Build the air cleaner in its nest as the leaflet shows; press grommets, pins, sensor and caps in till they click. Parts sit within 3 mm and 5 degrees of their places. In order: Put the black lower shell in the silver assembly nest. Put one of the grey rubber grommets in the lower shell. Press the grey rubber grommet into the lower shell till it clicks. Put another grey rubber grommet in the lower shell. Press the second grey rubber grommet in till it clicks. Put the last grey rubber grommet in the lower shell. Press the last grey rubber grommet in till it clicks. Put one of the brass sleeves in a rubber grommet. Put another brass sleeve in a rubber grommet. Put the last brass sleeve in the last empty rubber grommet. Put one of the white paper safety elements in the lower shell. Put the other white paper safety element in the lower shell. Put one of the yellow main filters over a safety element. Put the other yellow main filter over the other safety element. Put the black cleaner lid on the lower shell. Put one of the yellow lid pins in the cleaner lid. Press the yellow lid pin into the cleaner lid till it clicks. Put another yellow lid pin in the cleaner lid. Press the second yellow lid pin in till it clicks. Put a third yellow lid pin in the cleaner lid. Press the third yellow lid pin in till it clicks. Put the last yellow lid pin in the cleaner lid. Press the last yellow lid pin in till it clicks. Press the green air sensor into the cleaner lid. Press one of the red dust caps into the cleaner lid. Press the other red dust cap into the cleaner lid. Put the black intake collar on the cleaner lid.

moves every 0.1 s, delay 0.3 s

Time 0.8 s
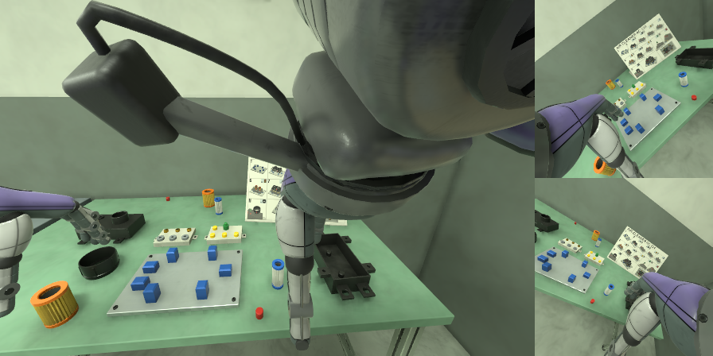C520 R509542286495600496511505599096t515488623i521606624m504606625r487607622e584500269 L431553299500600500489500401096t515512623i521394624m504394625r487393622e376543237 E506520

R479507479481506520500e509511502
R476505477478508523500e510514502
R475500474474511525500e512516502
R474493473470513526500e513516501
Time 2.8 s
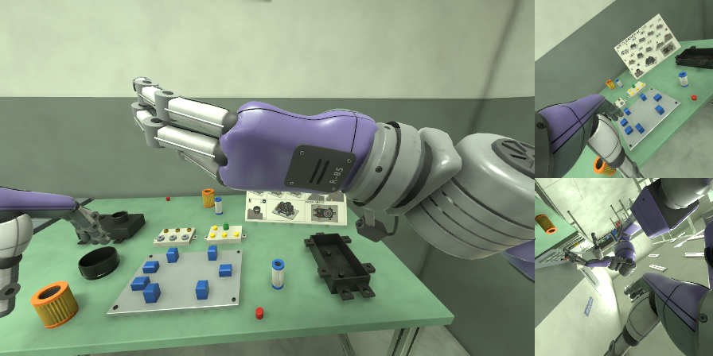C520 R496505307453475585416483448096t515488623i521606624m504606625r487607622e611538261 L431553299500600500489500401096t515512623i521394624m504394625r487393622e376544237 E506520

R573541537459528520500e511513483
R569547523461526518500e508511484
R562549509462523515500e509512484
R555549498463521513500e508509485
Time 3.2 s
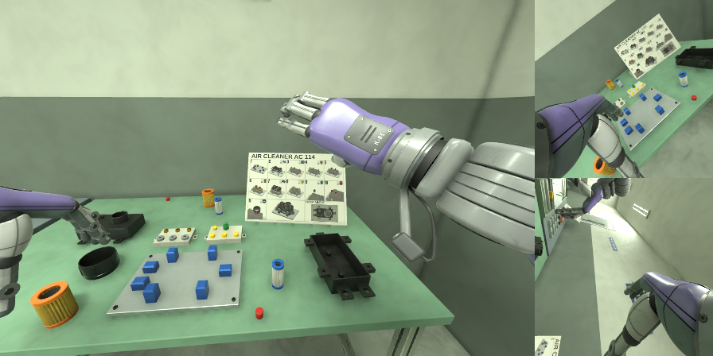C520 R530519333494531595424437516096t515488623i521606624m504606625r487607622e616545253 L431553299500600500489500401096t515512623i521394624m504394625r487393622e376543237 E506520

R548547488465519512500e507506485
R539541481469516510500e506505486
R532535477472513508500e505504488
R526529474474510507500e505502488
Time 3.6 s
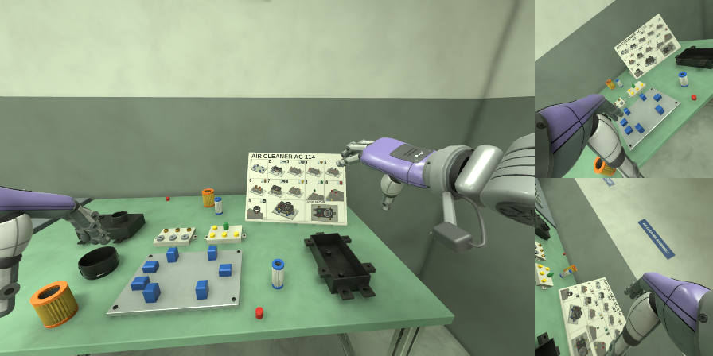C520 R556542335508577563453447571096t515488623i521606624m504606625r487607622e620549246 L431553299500600500489500401096t515512623i521394624m504394625r487393622e376544237 E506520

R521523474477508506500e504502490
R516518476481506505500e502502493
R512514479484505503500e503502493
R509510483487504502500e501500497
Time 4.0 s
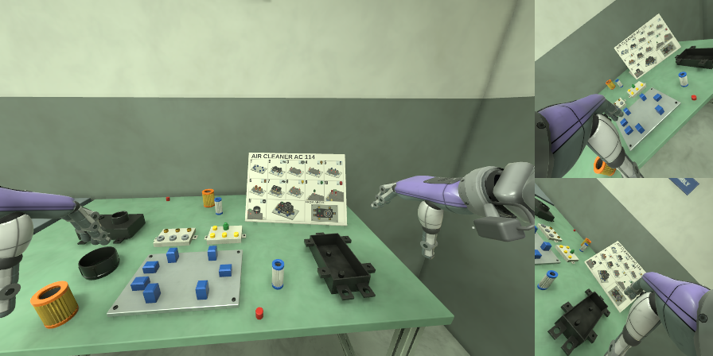C520 R569558323505596526473477593096t515488623i521606624m504606625r487607622e622550240 L431553299500600500489500401096t515512623i521394624m504394625r487393622e376544237 E506520

R506507488490503502500e501500498
R504504492494501501500e501501498
hold
R500500499
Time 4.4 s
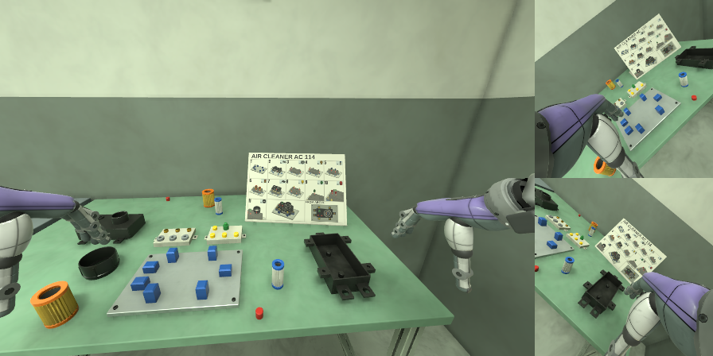C520 R573564313501600504480497598096t515488623i521606624m504606625r487607622e623551238 L431553299500600500489500401096t515512623i521394624m504394625r487393622e376544237 E506520

hold
hold
hold
E497512
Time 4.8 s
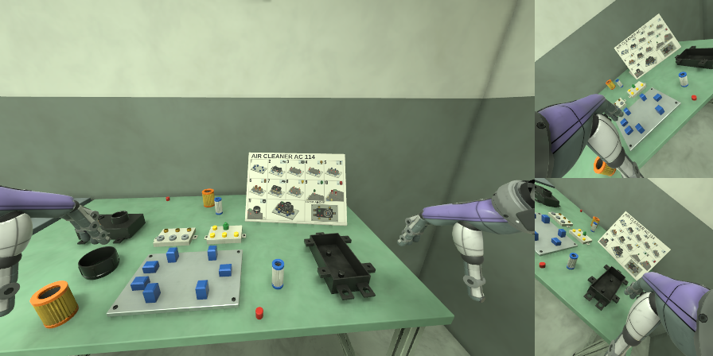C520 R574564312500600500480500598096t515488623i521606624m504606625r487607622e623551238 L431553299500600500489500401096t515512623i521394624m504394625r487393622e376543237 E506520

E490537
E483564
E479579
E481571
hold
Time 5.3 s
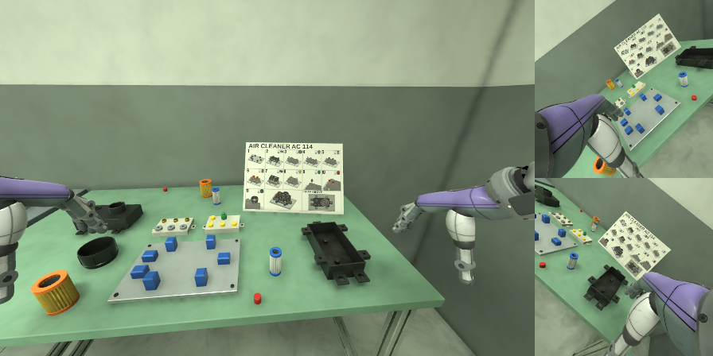C527 R571561314500600500477500597096t515488623i521606624m504606625r487607622e622547242 L429549297500600500493500400096t515512623i521394624m504394625r487393622e376540233 E504527

hold
hold
hold
hold
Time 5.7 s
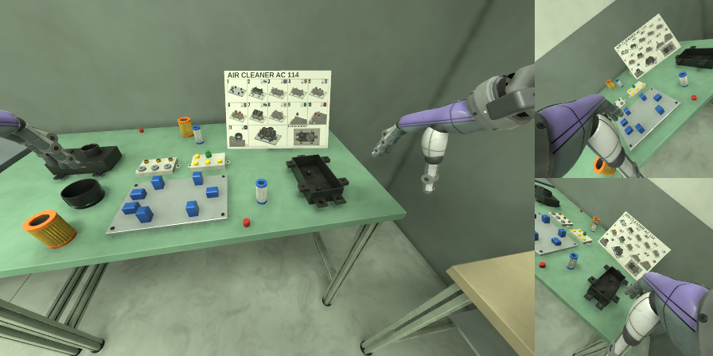C541 R565555320500600500471500596096t515488623i521606624m504606625r487607622e621541251 L424543293500600500499500400096t515512623i521394624m504394625r487393622e376534226 E500541

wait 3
Rr500496501
Ri501500500m501500500r500476499
Ri502500500m502500500r501442481
Ri502500500r502441455
Rr503463450
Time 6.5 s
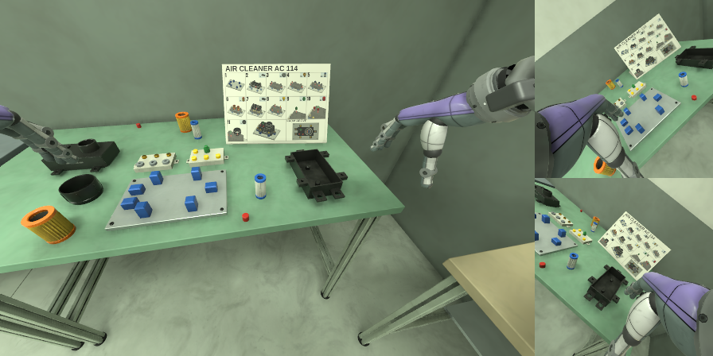C542 R565555320500600500470500596096t515488623i521606624m504606625r487599623e621541252 L424543293500600500500500400096t515512623i521394624m504394625r487393622e376534226 E500541

hold
hold
Rr500500494
Rt499493497i499512495m498513497
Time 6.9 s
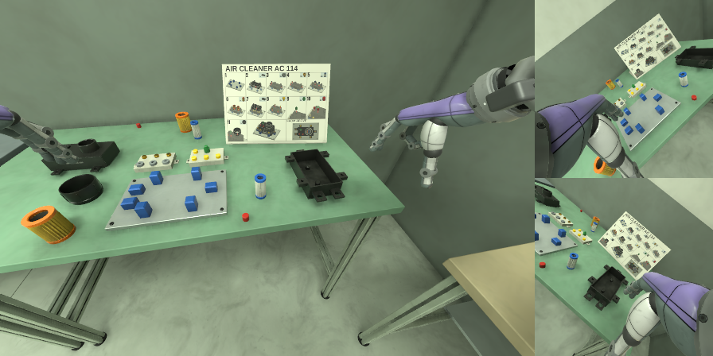C542 R565555320500600500470500596096t515488623i523606624m506606625r490540572e621541252 L424543293500600500500500400096t515512623i521394624m504394625r487393622e376534226 E500541

Rt499492497i499513494
Ri500511494m498512497
Ri500506497m500507499
hold
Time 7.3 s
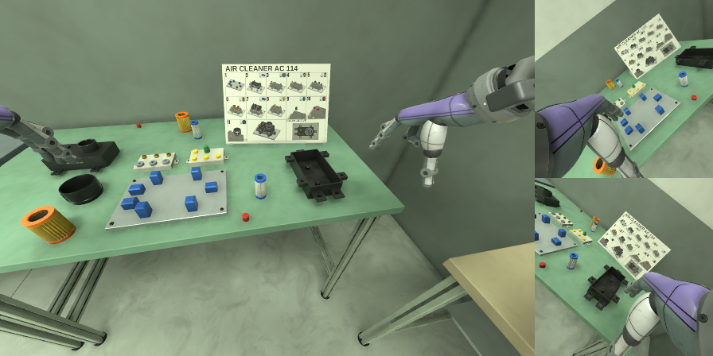C542 R565555320500600500470500596096t514482621i522614621m504616623r490540566e621541252 L424543293500600500500500400096t515512623i521394624m504394625r487393622e376534226 E500541

hold
hold
hold
hold
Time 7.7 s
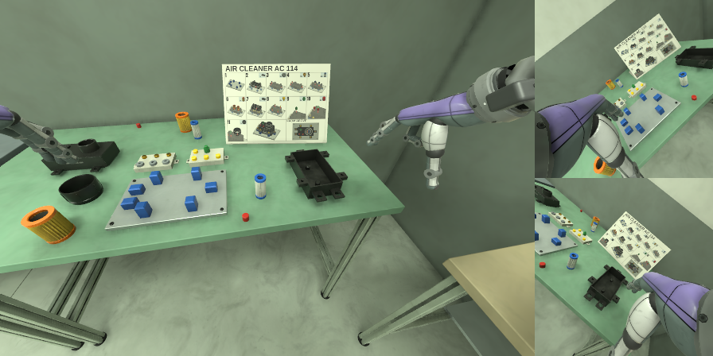C542 R565555320500600500470500596096t514480620i523620618m504624622r490540566e621541252 L424543293500600500500500400096t515512623i521394624m504394625r487393622e376534226 E500541

hold
B501500502
B507502512
B516504529
B525506546
B532508557
B535510563
